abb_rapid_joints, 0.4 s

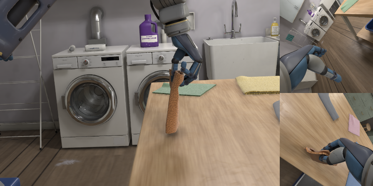R joints 60 40 33 82 144 -62 -105, 627 -501 141, 2 42 -91, -6 -91 -42, 5, tips 12 28 105, 20 46 106, 5 46 106, -8 34 54. L joints 2 9 31 116 134 -29 -117, 641 -41 215, 0 0 -100, -100 0 0, 81, tips 13 10 103, 18 -89 104, 3 -89 105, -11 -90 102. Torso joints 523. Camera -290 -481 318, 97 9 -22, 7 -100 -6
T_ROB_R: MoveAbsJ [60.3,39.6,32.8,81.9,144.5,-61.6,-104.7], vmax, fine, tool0;
T_ROB_R: g_MoveTo 5.2;
T_ROB_R: Set_thumb [12.4,27.9,104.6];
T_ROB_R: Set_index [20.1,45.8,105.8];
T_ROB_R: Set_middle [5.2,45.7,105.6];
T_ROB_R: Set_ring [-8.2,34.5,54.2];
T_ROB_L: MoveAbsJ [1.9,9.2,30.8,116.5,134.0,-29.3,-117.2], vmax, fine, tool0;
T_ROB_L: g_MoveTo 80.6;
T_ROB_L: Set_thumb [12.6,10.3,103.3];
T_ROB_L: Set_index [17.8,-89.0,104.3];
T_ROB_L: Set_middle [3.4,-89.5,105.3];
T_ROB_L: Set_ring [-10.6,-90.1,102.1];
Set_torso [523.1];

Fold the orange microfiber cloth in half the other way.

T_ROB_R: MoveAbsJ [63.3,47.4,34.3,72.6,147.1,-65.3,-111.8], vmax, fine, tool0;
T_ROB_R: g_MoveTo 2.3;
T_ROB_R: Set_thumb [12.5,30.1,104.0];
T_ROB_R: Set_index [19.9,44.9,105.6];
T_ROB_R: Set_middle [5.2,45.2,105.4];
T_ROB_R: Set_ring [-8.2,34.4,53.6];
